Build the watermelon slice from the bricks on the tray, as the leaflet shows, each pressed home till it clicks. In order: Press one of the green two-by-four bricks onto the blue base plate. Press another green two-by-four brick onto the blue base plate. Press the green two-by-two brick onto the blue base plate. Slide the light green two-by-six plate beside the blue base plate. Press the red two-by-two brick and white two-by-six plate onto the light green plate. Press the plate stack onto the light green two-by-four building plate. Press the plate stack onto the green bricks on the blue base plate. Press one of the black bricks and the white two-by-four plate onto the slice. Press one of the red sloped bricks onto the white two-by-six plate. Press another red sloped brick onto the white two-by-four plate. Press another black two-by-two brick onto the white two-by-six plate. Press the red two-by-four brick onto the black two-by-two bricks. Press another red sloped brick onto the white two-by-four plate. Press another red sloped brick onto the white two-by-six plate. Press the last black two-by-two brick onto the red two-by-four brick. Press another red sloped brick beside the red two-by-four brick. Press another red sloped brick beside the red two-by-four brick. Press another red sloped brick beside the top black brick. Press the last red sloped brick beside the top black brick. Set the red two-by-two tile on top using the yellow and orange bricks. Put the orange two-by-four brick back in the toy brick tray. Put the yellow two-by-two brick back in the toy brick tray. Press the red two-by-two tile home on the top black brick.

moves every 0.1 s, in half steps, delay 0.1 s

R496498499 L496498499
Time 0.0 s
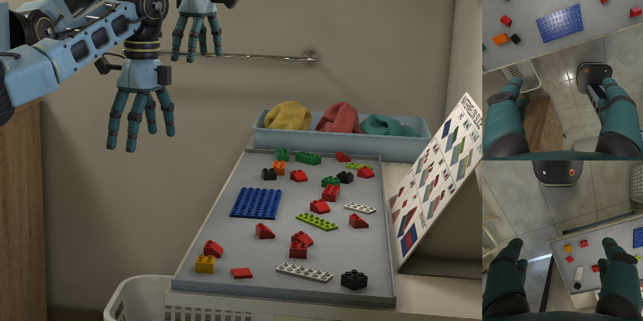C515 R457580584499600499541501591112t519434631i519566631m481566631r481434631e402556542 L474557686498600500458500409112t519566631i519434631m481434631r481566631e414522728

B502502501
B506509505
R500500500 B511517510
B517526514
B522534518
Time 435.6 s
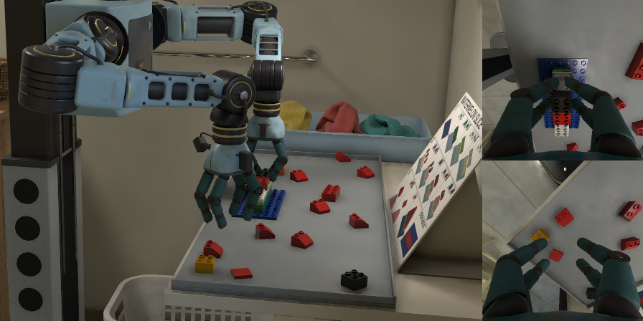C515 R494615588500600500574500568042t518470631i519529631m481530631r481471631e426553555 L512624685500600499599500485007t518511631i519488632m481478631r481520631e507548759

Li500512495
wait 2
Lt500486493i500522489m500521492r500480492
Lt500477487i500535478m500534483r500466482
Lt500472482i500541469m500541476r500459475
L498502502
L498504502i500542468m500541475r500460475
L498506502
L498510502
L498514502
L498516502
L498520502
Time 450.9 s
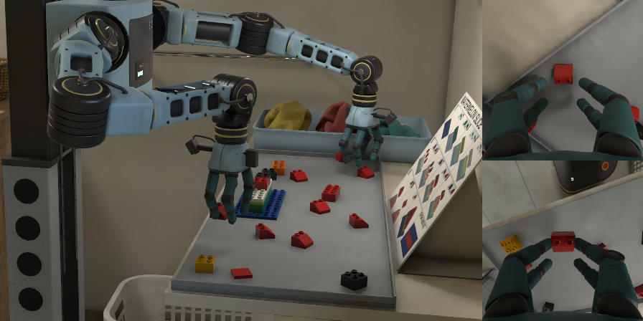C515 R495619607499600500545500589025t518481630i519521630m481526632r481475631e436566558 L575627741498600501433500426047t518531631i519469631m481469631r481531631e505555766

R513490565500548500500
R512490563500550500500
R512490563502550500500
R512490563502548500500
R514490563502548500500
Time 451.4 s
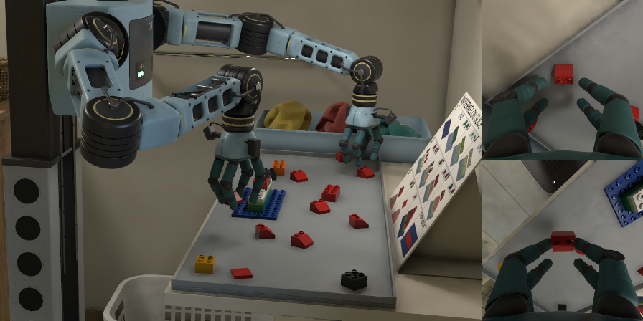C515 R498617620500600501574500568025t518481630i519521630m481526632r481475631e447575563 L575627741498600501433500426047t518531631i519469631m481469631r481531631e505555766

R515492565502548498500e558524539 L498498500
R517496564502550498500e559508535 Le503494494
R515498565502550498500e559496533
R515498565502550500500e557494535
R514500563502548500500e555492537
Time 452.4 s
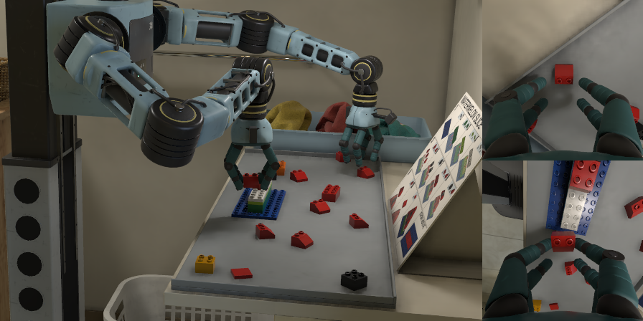C515 R505617647501600501600499502025t518481630i519521630m481526632r481475631e470578579 L575627741499600501433500426047t518531631i519469631m481469631r481531631e505554766

R506528533502532500500
R503522520
hold
hold
R498500500500502498500
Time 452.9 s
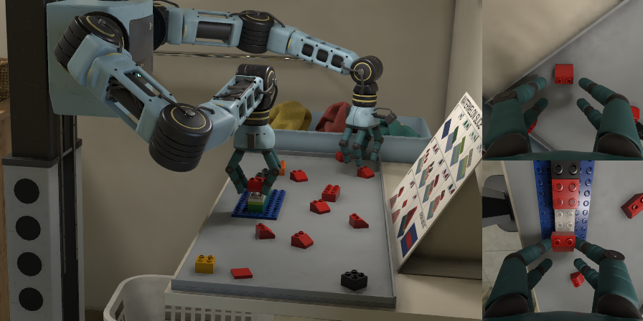C515 R506621653501600502599499485025t518481630i519521630m481526632r481475631e473581585 L575627741498600501433500426047t518531631i519469631m481469631r481531631e505554766

hold
hold
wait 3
R497498496
hold
R497500496
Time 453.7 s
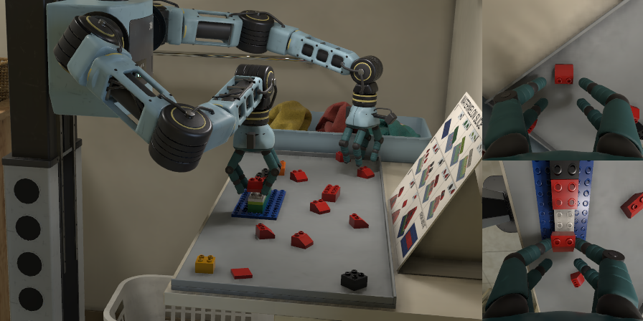C515 R506621653502600501599498484025t518481630i519521630m481526632r481475631e473581585 L575627741498600501433500426047t518531631i519469631m481469631r481531631e505554766

hold
hold
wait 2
R500502500
R502506498500500502500
R502508498498500502500
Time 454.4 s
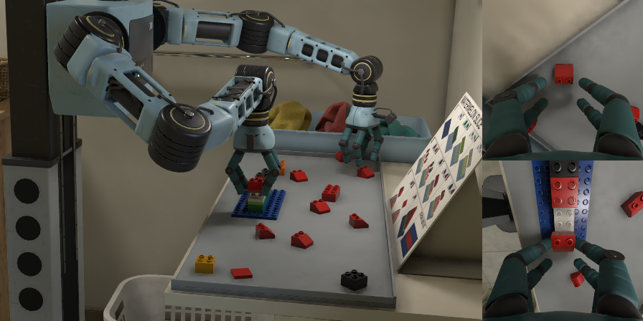C515 R506622653502600501599498484025t518481630i519521630m481526632r481475631e472581585 L575627741498600501433500426047t518531631i519469631m481469631r481531631e505554766

R502508498
R500506500
hold
hold
R498500498
hold
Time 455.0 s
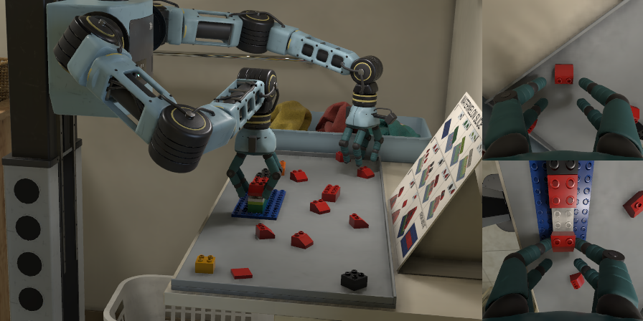C515 R507623653501600501599499484025t518481630i519521630m481526632r481475631e473582585 L575627741498600501433500426047t518531631i519469631m481469631r481531631e505554766

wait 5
R498500500
R500500502
hold
hold
hold
R498500498
R498502498
R498504498
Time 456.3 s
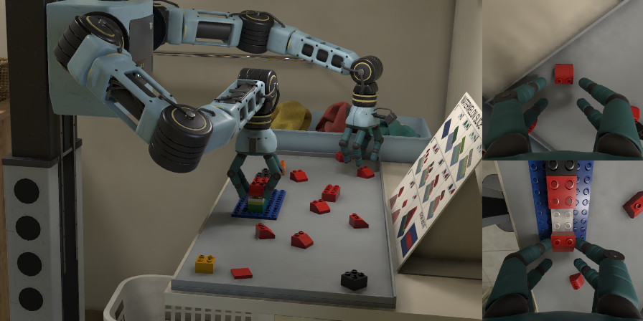C515 R507623653501600501599499484025t518481630i519521630m481526632r481475631e473582586 L575627741498600501433500426047t518531631i519469631m481469631r481531631e505554766

R498504500
R498504500
R498504500
R498506500
hold
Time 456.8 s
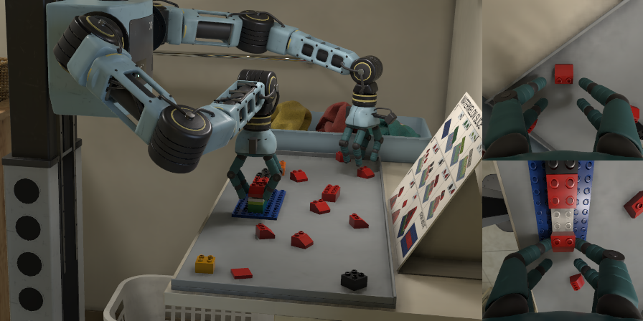C515 R507624653501600501599499484025t518481630i519521630m481526632r481475631e473582586 L575627741498600501433500426047t518531631i519469631m481469631r481531631e505554766

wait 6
R498506500
R498510500
R498512500
R498514498
R498514498
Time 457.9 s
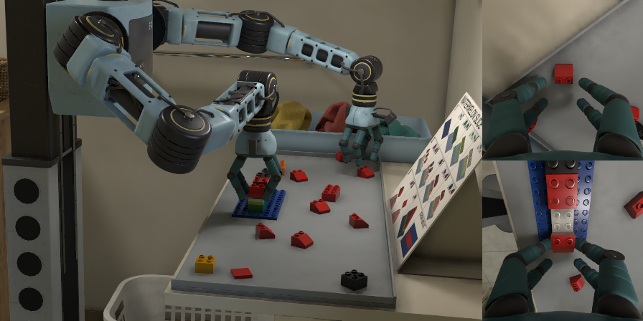C515 R507625653501600501599499484024t518480630i519521630m481526632r481475631e472582586 L575627741499600501433500426047t518531631i519469631m481469631r481531631e505554766

R498516498
R498516500e500498498
R498518500
R498518500498500500500
hold
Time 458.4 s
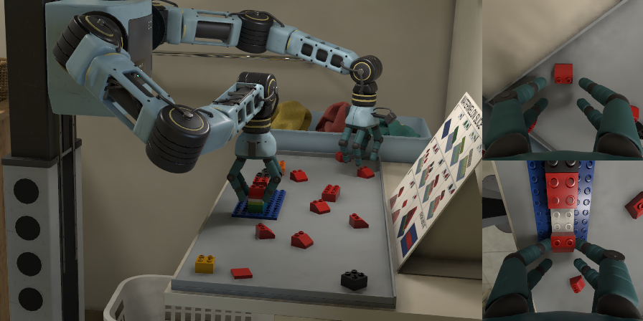C515 R507625653502600502599499484024t518481630i519521630m481526632r481475631e472582585 L574627741499600501433500426047t518531631i519469631m481469631r481531631e505554766

hold
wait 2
R498512500t500513496i500477491m500505500r500495500
R498508500t500501500i500501500m500499500r500499500
R498504500t500498500i500502500m500502500r500498500
R498502500t500496500i500504500m500503500r500497500
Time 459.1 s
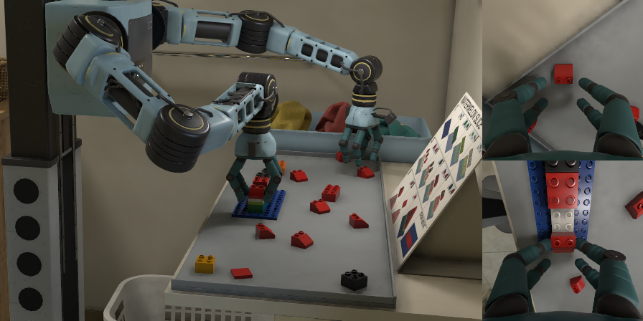C515 R507626653502600502599499484027t518480630i519523630m481527632r481473631e472582585 L575627741499600501433500426047t518531631i519469631m481469631r481531631e505554765

R498496500t500491500i500507500m500506500r500495500
Rt500490501i500508501m500504500r500496500
Ri500505501
R498494500t500497501
R498490498
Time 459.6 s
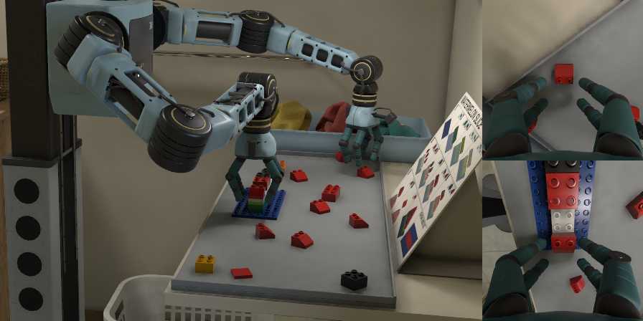C515 R507625653501600501599499484046t518469631i519531631m481531632r481469631e472582585 L575627741499600501433500426047t518531631i519469631m481469631r481531631e505554766

R498486498
R498480498
R496476501
R496482501
R498490500
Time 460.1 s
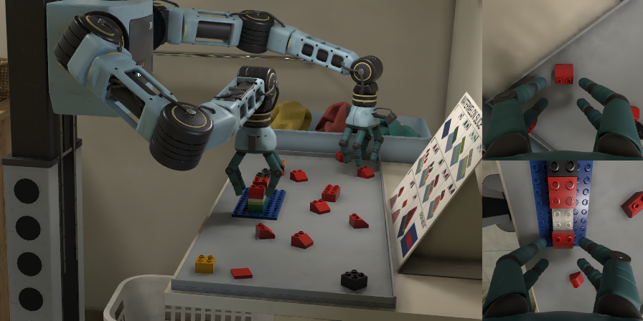C515 R507622653502600501599499484045t518469631i519531631m481531632r481469631e473581585 L575627741498600501433500426047t518531631i519469631m481469631r481531631e505554766

hold
hold
hold
R500492488500508500500
R503484477500516500500
R509478460500528500500
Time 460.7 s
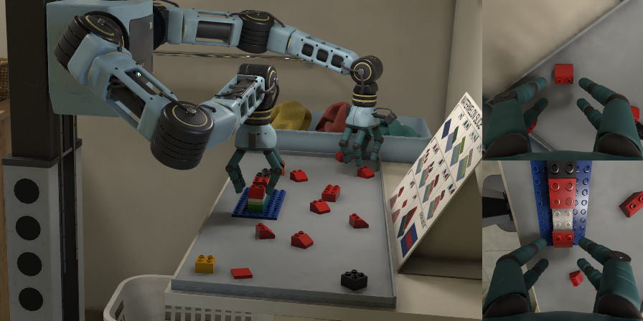C515 R507621653501600501599499483045t518469631i519531631m481531632r481469631e473580585 L575627741498600501433500426047t518531631i519469631m481469631r481531631e505554766

R515476448502538500500
R520480439502546500500
R522486439500548500500
R524494438500548500500
R528498438500550500500
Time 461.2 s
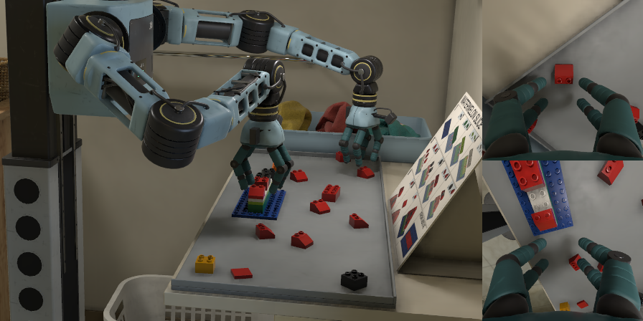C515 R511617643501600501591499458045t518469631i519531631m481531632r481469631e469578579 L575627741498600501433500426047t518531631i519469631m481469631r481531631e505554766

R528500436500550500500
R528500436500550500500
R528500436498548500500
R528502438498548500500
R530502439500548500500
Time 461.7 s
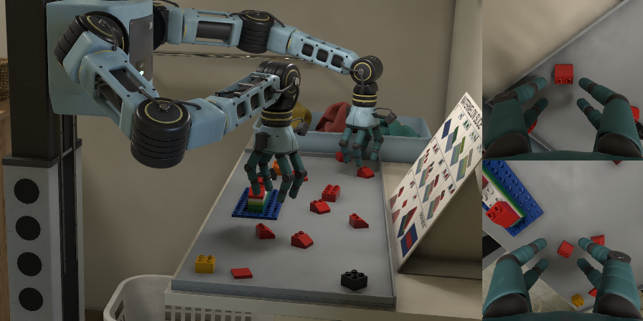C515 R517617630501600501570500429045t518469631i519531631m481531632r481469631e465577575 L575627741498600501433500426047t518531631i519469631m481469631r481531631e505554766

R530502438500548500500
R528502438500550500500
R526502438500550498500
R526502438498548498500e494490489
R528502438498548500500
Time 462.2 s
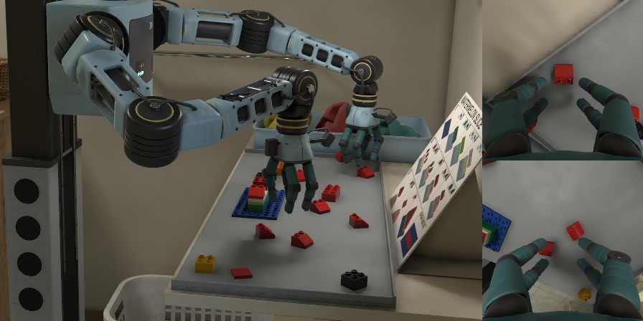C515 R524617617501600501540501409045t518469631i519531631m481531632r481469631e462576572 L575627741498600501433500426047t518531631i519469631m481469631r481531631e505554766

R528500438500548500500
R528500438500550500500
R528500438500550500500
R526502438500548500500
R526502438500548498500
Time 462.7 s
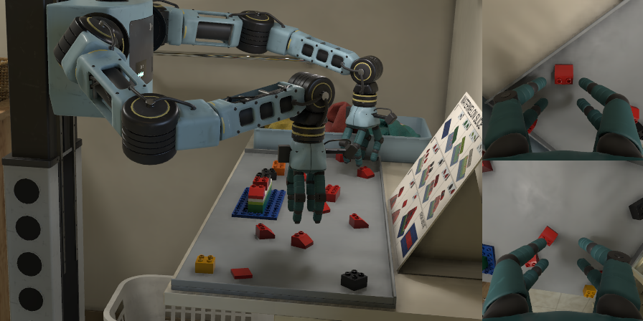C515 R530618604500600501506501400045t518469631i519531631m481531632r481469631e462574571 L575627741498600501433500426047t518531631i519469631m481469631r481531631e505554766

R526502438498548498500
R528500438498548498500
R528500440498548500500
R528500440500550500500
R528502440500550500500
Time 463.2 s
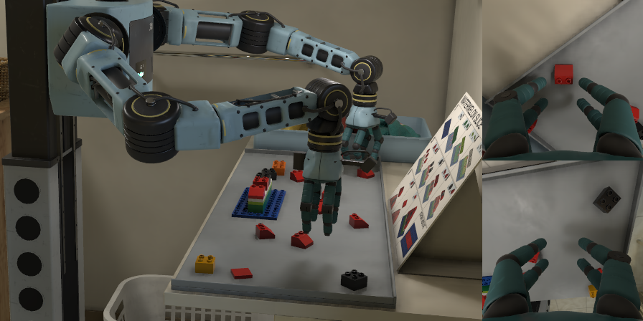C515 R537618591501600500471500404045t518469631i519531631m481531632r481469631e463574571 L575627741499600501433500426047t518531631i519469631m481469631r481531631e505554766

R528506438500548498500
R528512440498548498500
R529522442498548498500
R525532446498548500500
R521534457498540500500
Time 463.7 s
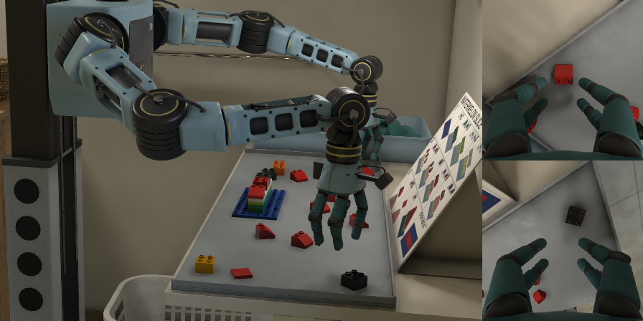C515 R543620578500600501439501421045t518469631i519531631m481531632r481469631e467573574 L575627741499600501433500426047t518531631i519469631m481469631r481531631e505554766

R516532468498532498500
R510522483
R503512492
hold
R498500500500502500500
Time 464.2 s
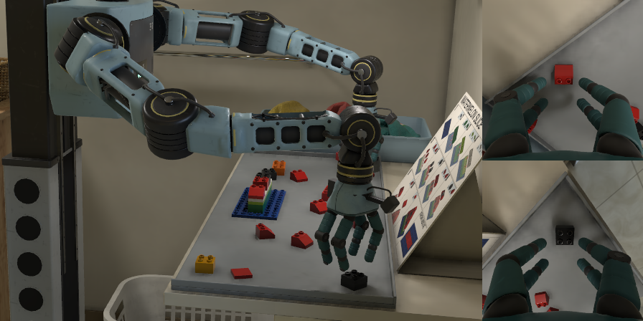C515 R547626571500600500424500435045t518469631i519531631m481531632r481469631e470573577 L575627741498600501433500426047t518531631i519469631m481469631r481531631e505554766

hold
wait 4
R496498503
hold
hold
hold
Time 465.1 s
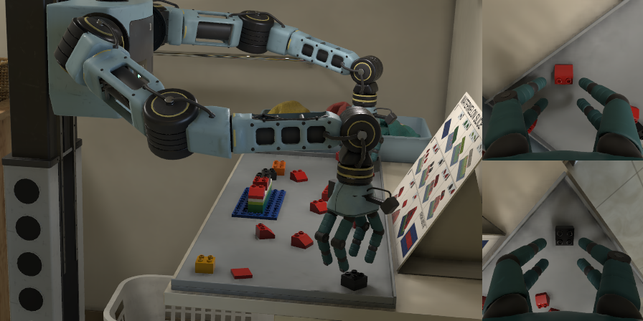C515 R547626571500600500423500436045t518469631i519531631m481531632r481469631e470574577 L575627741498600501433500426047t518531631i519469631m481469631r481531631e505554766

L496504501
L496510501
L496518501
L494526501
L494532501
L496532501
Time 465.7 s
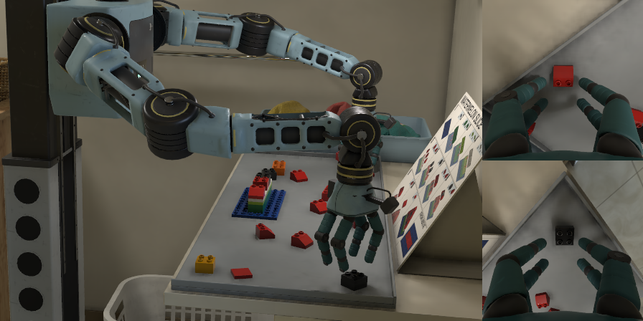C515 R547626571500600500423500436045t518469631i519531631m481531632r481469631e470574577 L574631741498600501433500426047t518531631i519469631m481469631r481531631e505556766

L496526501
L496520501
hold
hold
R498498502 Lt501500500
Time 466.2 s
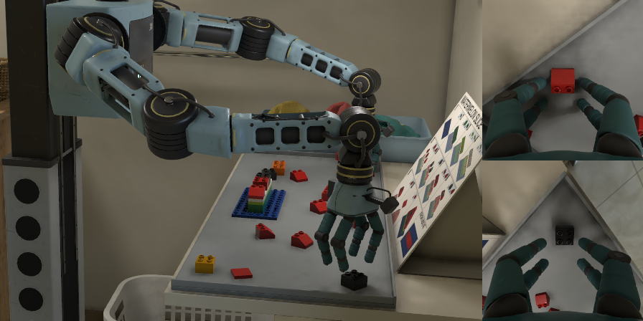C515 R547626571500600500423500436045t518469631i519531631m481531632r481469631e470574577 L574635741499600501433500426046t518531631i519469631m481469631r481531631e505558765

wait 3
Lt500495500i500505500m500505500r500495500
hold
hold
Lt500495500i500505500m500505500r500495500
Lt500495500i500505500m500505500r500495500
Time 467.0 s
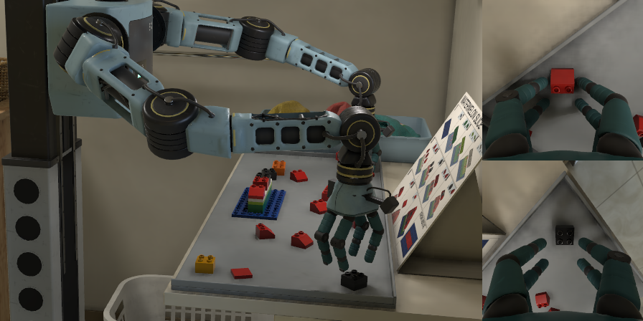C515 R547626571500600500423500436045t518469631i519531631m481531632r481469631e470574577 L574635741499600501432500426041t519529631i519471631m481472631r481527631e505558765

Lt500495500i500505500m500505500
Lt500494500i500505500m500505500r500495500
Li500505500m500505500r500495500
Lt500494499i500505500m500505500
Lt500493499i500505500m500505500r500496500
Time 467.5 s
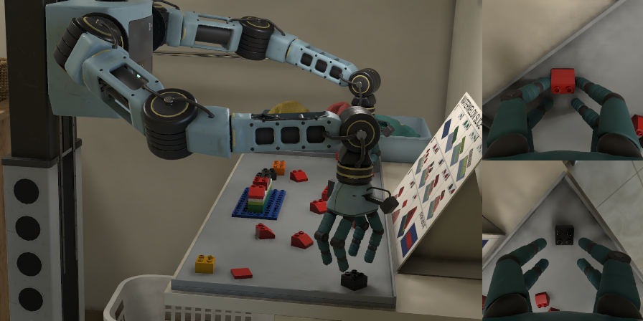C515 R547626571500600500423500436045t518469631i519531631m481531632r481469631e470574577 L574635740498600500432499426033t519526632i519477631m481478631r481521631e505558765

Li500505500m500505500r500496500
Lt500499500i500500499m500505500r500496500
Li500500499m500505500r500496500
Lm500505500r500496500
Lm500505500r500496500
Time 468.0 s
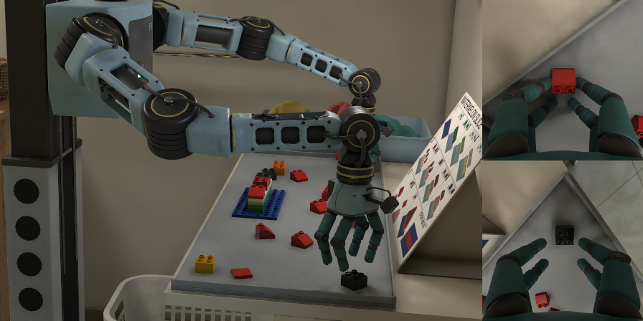C515 R547626571500600500423500436045t518469631i519531631m481531632r481469631e470574577 L574635741499600501433500426030t519524632i519478631m481485631r481515631e505558765

L498502502i500499500m500505500r500496500
L498498502m500505500r500496500
L498492502m500505500r500496500
L498484502m500505500r500496500
L498476502t500493498i500509498m500508496r500493497
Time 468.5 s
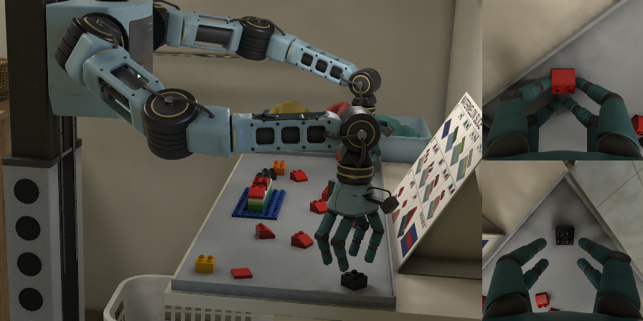C515 R547626571500600500423500436045t518469631i519531631m481531632r481469631e470574577 L574635741498600501433499426031t519524631i519477631m481492631r481510631e505558765

L496468501t500482493i500525490m500522486r500478487
R496498501 L496464501t500473487i500539479m500533474r500467475
L496464501t500472486i500541475m500534471r500465472
L496470503t500473487m500534472
L496480503t500474488i500542475
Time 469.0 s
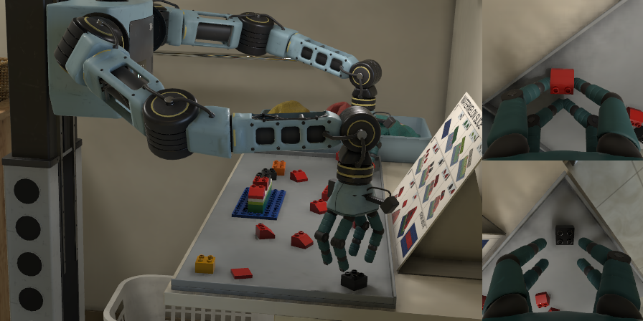C515 R547626571500600500423500436045t518469631i519531631m481531632r481469631e470574577 L574629741499600501433500426025t519520630i519479631m481497629r481506629e505555766

hold
Li500542474
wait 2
Lt500476490m500499498r500501498
Lm500489502r500512502
Lm500489502r500513502
